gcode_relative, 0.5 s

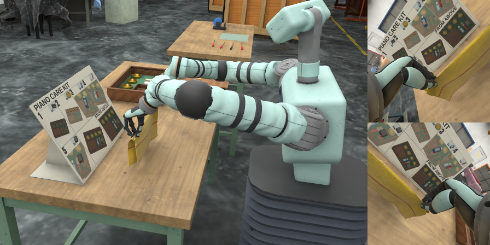R 582 -101 142, 0 0 -100, 100 -1 0, 0, tips 13 31 104, 18 42 105, 4 41 105. L 584 98 141, 0 0 -100, -100 1 0, 0, tips 13 -29 106, 20 -40 105, 4 -42 107. Base. Camera 224 1110 725, 17 -88 -45, -98 -21 4

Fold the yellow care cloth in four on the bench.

T1 G91 G1 X12.9 Y0.5 Z-12.7 A-0.1 B-0.4 C0.0 S0.0
T2 G91 G1 X11.5 Y0.3 Z-13.2
